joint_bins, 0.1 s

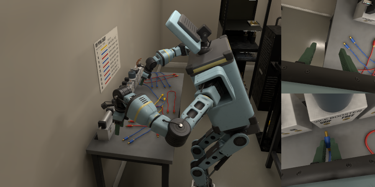R joints 104 62 -94 100 64 -58 45, 580 -364 49, 42 1 -91, 1 -100 0, 13. L joints 85 67 -43 102 77 -102 27, 503 440 189, 16 0 -99, -1 -100 0, 60. Torso joints 416. Base. Camera 148 1340 916, 22 -85 -48, -97 -23 -4

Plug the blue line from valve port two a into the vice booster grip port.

128 128 128 128 128 128 128 1 128 128 128 128 128 128 128 139 128 128 128 128
